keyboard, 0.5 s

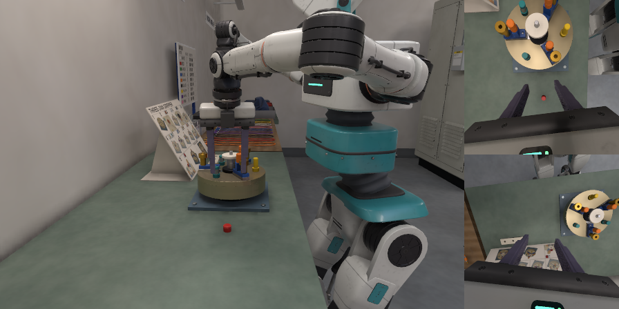R -21 110 1159, 0 100 0, -34 0 -94, 70. L -13 232 784, 0 99 16, 100 0 2, 68. Base. Camera 1192, 0 24 97, 100 1 0

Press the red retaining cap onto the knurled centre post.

L> a2 f81 s66 k7 q3
